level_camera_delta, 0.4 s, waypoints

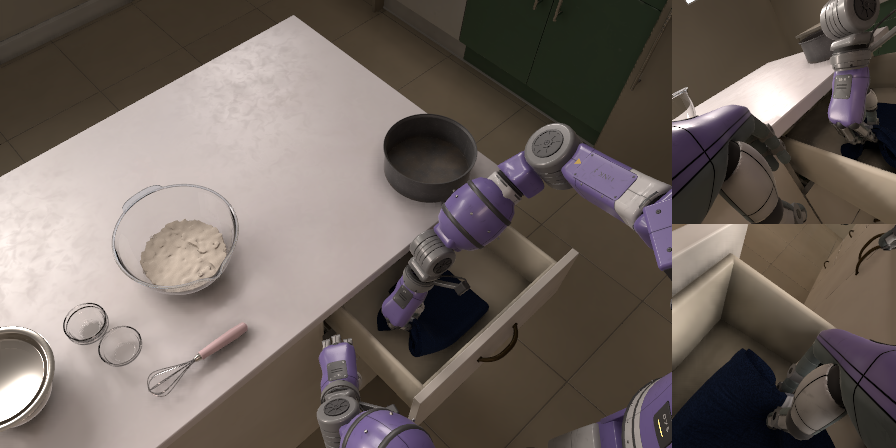R 160 1255 610, 20 96 18, -74 27 -61, 3, tips 16 33 125, 22 51 126, 3 50 126, -13 47 121. L 28 1144 460, 12 95 29, 20 26 -95, 45, tips 15 -17 124, 21 -77 125, 4 -77 125, -13 -78 121. Camera 2047, 0 82 57, 100 0 0

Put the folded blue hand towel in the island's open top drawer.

R481499493495500506497t503538482i497477488m501488494r500500500 L500500500500500500501t500501500i500500500r501501501
